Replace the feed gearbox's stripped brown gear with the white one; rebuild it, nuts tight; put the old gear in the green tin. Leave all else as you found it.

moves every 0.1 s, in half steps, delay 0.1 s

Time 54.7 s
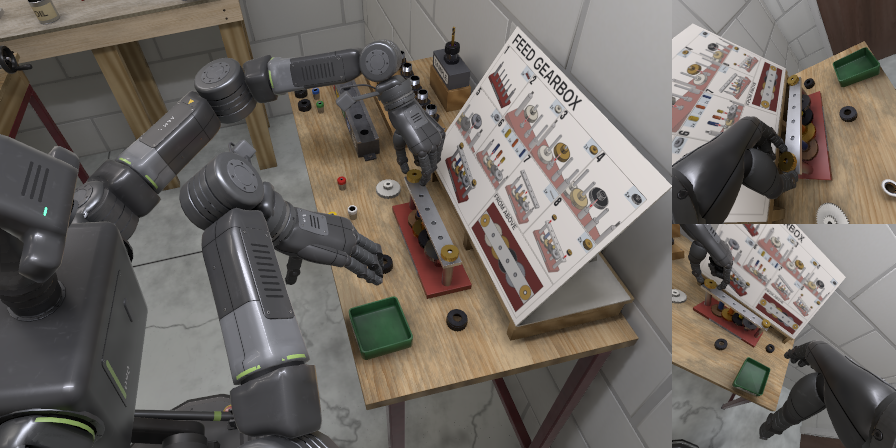C548 R490643357499600502599500515096t515488623i521606624m504606625r487607622l472604602e482620280 L526667428499600500438499578017t515476624i515431626m507457574r490460566l479461559e438631459

L498498498500472500500i500505500
L498498498500458500500t500496500i500501500
L498498498500442500500t500495498i500506498m499500499e471476516
L498496498502428500500t501490497i501511497m500500497r500500497l500499498
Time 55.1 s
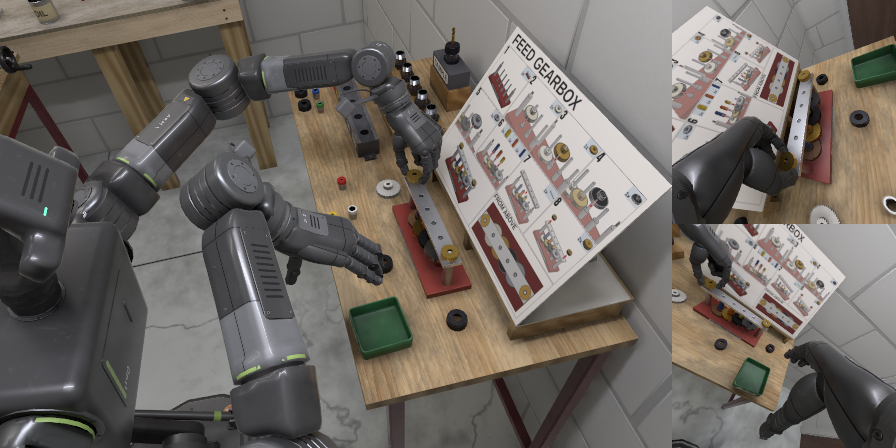C548 R490643357499600502599501515096t515488623i521606624m504606625r487607622l472604602e482620280 L526667428499600500423499564014t515474625i515434626m507457574r490460566l479461559e435630461

L498496496502420500500t502487496i502516495l501500497
L498496496500416500500m500500497r500500497l501499497
L498496498500414500500m500500497r500500497l501499498e501458482
L498496498500414500500m500500497r500500497l500500498e514456471
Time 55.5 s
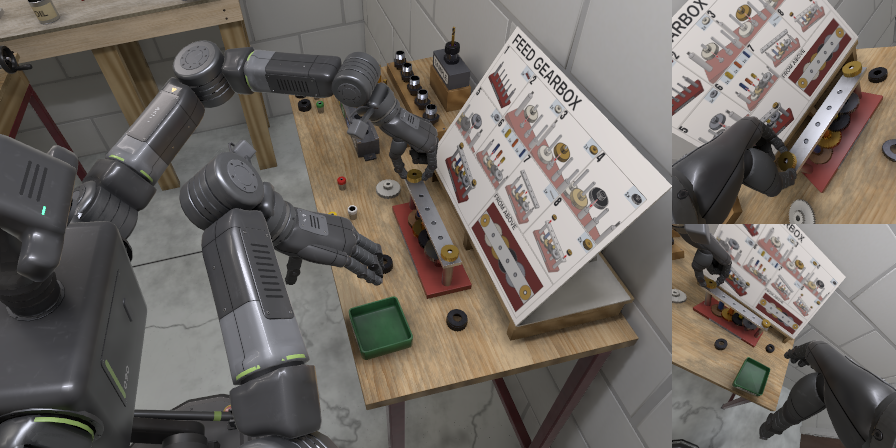C548 R490643357499600502599501515096t515488623i521606624m504606625r487607622l472604602e482620280 L528667428498600499401499514012t514473624i515435625m507457571r490460563l479461556e430623462

L498496496500414500500i502514496m500500497r500500497l500500498e525460462
L498496496502414500500e536462453
L498496496502414500500m500500497r500499497l500499498e546468444
L498496496500412500500e551474436
